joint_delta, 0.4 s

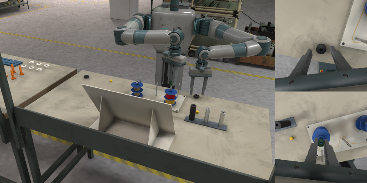R joints 92 7 -82 80 -90 99 -72, 628 55 157, 0 0 -100, -57 -82 0, 19. L joints 89 47 -96 124 -95 84 -94, 497 211 39, 0 0 -100, 15 -99 0, 60. Torso joints 681. Base. Camera 1898 99 787, -86 -16 -48, -20 98 2

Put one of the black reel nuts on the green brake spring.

R479504487509483482502494 L477500492498470486511467 B500500500
